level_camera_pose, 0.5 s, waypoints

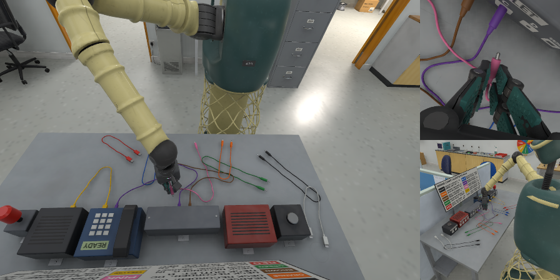R -115 709 344, 0 100 1, -95 0 -31, 11. Base. Camera 1593, 5 77 64, 100 -6 0
R471677336500600501405500469011 B500500500

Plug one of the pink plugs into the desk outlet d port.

R470682326500600500400500495000
